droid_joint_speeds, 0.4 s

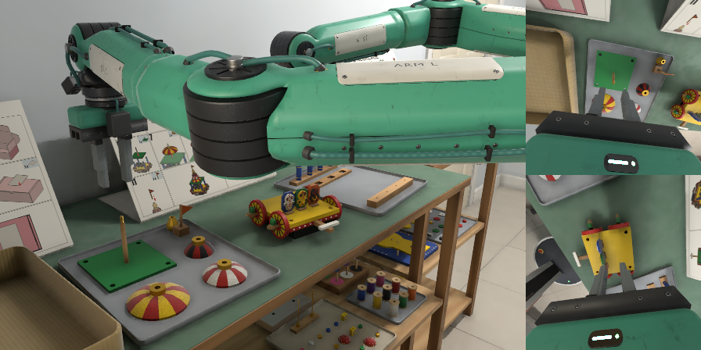R joints 97 10 -101 78 -81 82 -6, 635 31 147, 0 1 -100, 95 -31 0, 24. L joints 86 34 -76 55 80 -98 8, 769 359 170, 0 0 -100, -19 -98 0, 30. Torso joints 616. Base. Camera 129 815 436, 56 -76 -33, -81 -59 0

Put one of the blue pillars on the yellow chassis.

[0.00, 0.31, 0.00, -0.10, -0.02, 0.05, -0.40, 0.74, 0.00, 0.01, 0.00, 0.01, 0.00, 0.00, 0.00, 0.73, 0.000, 0.000, 0.000, 0.000]
